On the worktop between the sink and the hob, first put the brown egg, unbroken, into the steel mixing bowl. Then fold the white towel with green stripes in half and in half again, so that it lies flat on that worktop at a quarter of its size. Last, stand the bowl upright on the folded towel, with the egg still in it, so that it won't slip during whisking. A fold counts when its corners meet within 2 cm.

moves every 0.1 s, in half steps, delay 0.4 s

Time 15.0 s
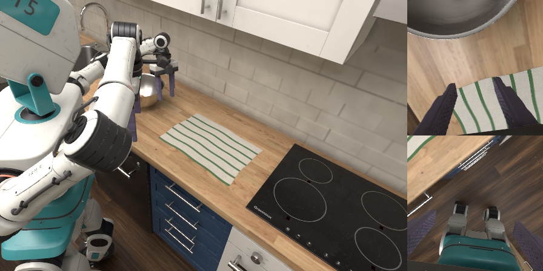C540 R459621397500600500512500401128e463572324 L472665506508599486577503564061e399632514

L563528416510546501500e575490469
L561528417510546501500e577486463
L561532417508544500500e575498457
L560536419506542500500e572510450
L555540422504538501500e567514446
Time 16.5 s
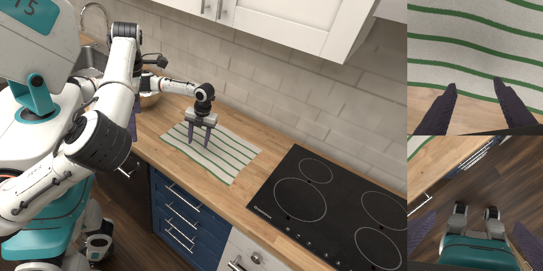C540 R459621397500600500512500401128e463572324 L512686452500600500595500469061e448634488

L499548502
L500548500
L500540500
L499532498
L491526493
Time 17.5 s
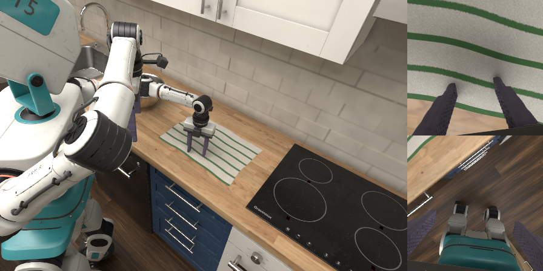C540 R459621397500600500512500401128e464572324 L512699451500600500595500470061e447640488

L455516460498498501509e492508506
L465516469
L478516481
hold
L495516496
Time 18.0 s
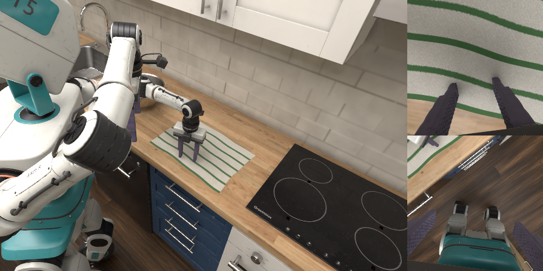C540 R459621397500600500512500401128e464572324 L501699441500600500595500469057e445642490

hold
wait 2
R518514501503500497496 L496504499
R539530503506500493487 L494488498
R562548503509500490500 L496466501
R576560505512500487477 L495448503
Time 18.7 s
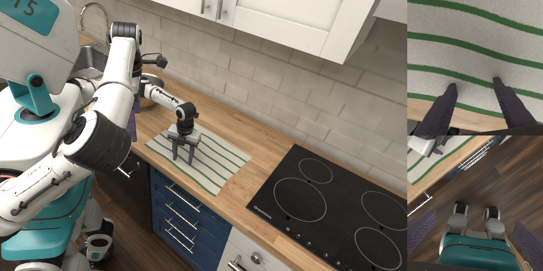C540 R459621397500600500512500401128e463572324 L497699437500600500595500470060e444642490

R584568505512502487500e526532468 L485446508500496500500e497470512
R590570505512502487490 L473450515500492500500e485458525
R590572505510500486500 L456462525500486500500e469466535
R589572502508500488490 L443474532500482500497
R589572502505502491500 L436486536499482502500
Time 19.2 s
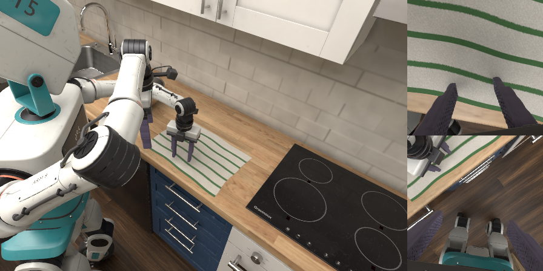C540 R471631398508600506513505401105e468577319 L495693437500600500595500470060e444640491

R589572502502502492491 L433496537499480502500
R587572502499500496500 L433500537501480502500
R585572501497500497490 L433498537501480502500
R585574499495502503500 L436498536499480502500
R584574499492502506491 L438500535499482502497
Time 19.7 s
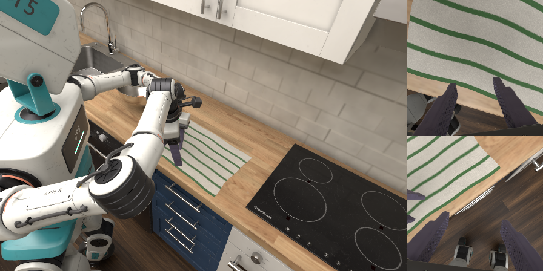C540 R496651398518597514512512401085e475588314 L483683444501600500598499482057e435633500

R579570499489500509500 L445500532499484502496
R573564500486500513496 L451498526499486502500
R556550499488502513500 L463498521499490502500
R536534498491502510500 L473500515499492502500
R519516499 L483500508
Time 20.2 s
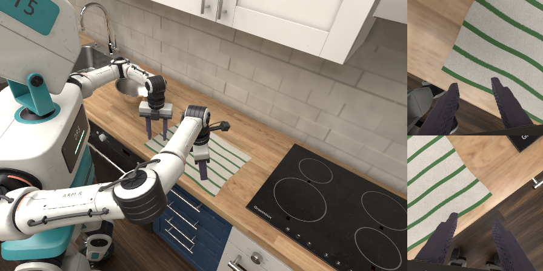C540 R519671398516598510511508401057e480602321 L465683454501600500600499501054e417631510

R506504502500500500500
hold
hold
hold
R498518499502500501500 L498518501501500496500
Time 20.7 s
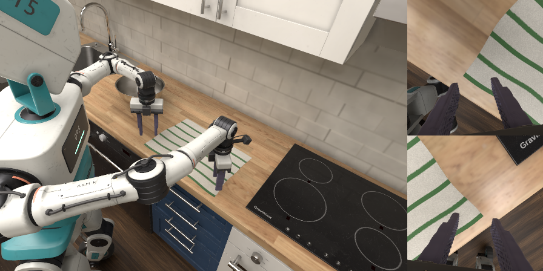C540 R532683397506600500510500401053e479613339 L456683459500600500599500510053e405628514

R496536499506500502500 L496536501502500494500
R496548499508500500500 L496546501500500494500
R498548499506500500500 L496548499500500494500
R498544499504500501500 L496544501502500494500
R498536499 L498536501
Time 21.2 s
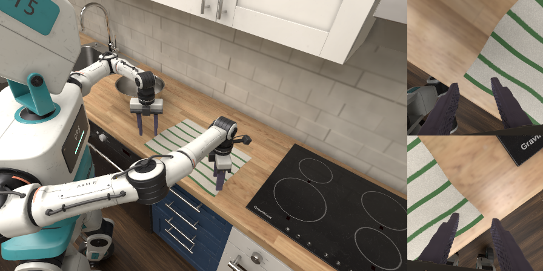C540 R532684397506600501511501401053e480614339 L456684459501600500599499510053e404628514

R498530499502500501500 L500530500
R500524500 L502524501
R500514506 L506514502
R499506512500500500487 L512504501498500499487
R499506518 L518504501
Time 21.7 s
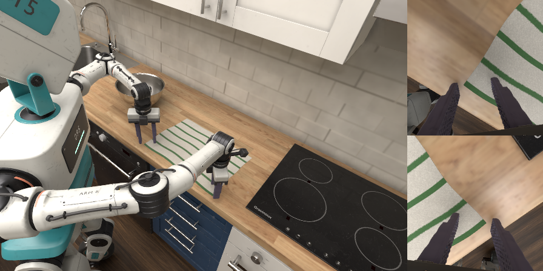C540 R531696397505600506511505401053e481620334 L455696460506600501599494510053e400630514

R498506522502500501473 L524504503501500498473
R498506522 L522504502501500496500
R497506524502498501475 L524504503499498496468
R497506524 L518504503
R497506518 L516504502
